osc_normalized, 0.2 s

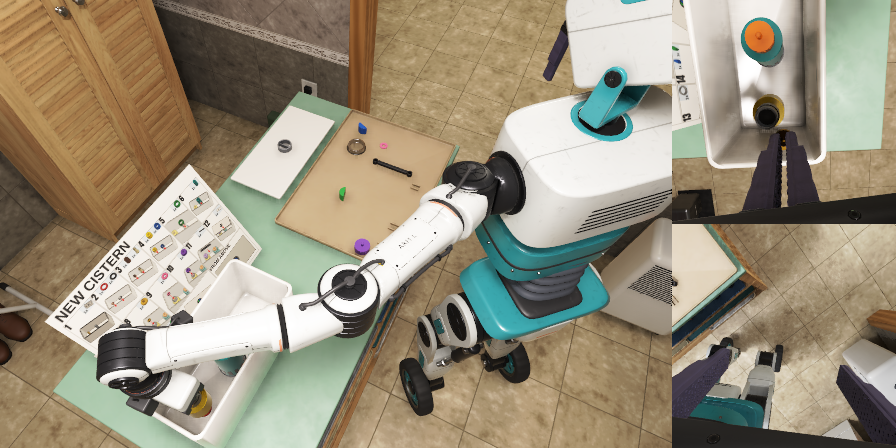R 335 -191 1179, 0 0 -100, 0 -100 0, 128. L -96 812 1022, 0 0 -100, -62 -78 0, 7. Base. Camera -344 604 1849, 53 -16 -83, -30 -96 0

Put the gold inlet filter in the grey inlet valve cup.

[0.000, 0.000, 0.000, 0.000, 0.000, 0.000, -1.00, 0.000, 0.000, 0.000, 0.000, 0.000, 0.000, 1.00, 0.000, 0.000, 0.000]
